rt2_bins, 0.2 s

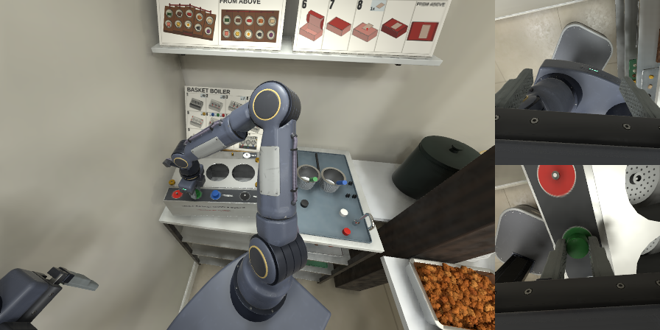R 449 -205 160, 8 4 -100, 50 -87 1, 27. L 251 157 382, 0 0 -100, 34 -94 0, 110. Base. Head -47 48. Camera 26 -58 768, 46 -49 -74, -73 -68 0

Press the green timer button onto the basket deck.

0 129 128 125 128 128 128 253 128 128 128 128 128 128 0 128 128 128 128 128
